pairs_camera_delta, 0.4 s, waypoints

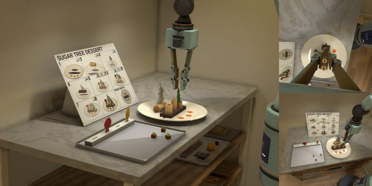R 173 -38 2018, -4 96 26, 87 16 -46, 22. Base. Camera 608, 4 -96 -26

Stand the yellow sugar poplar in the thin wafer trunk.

position x=-18 y=-27 z=-45 rotation rx=-0.1 ry=+0.1 rz=-0.2 | base forward=+0 left=+0 turn_left=+0.0
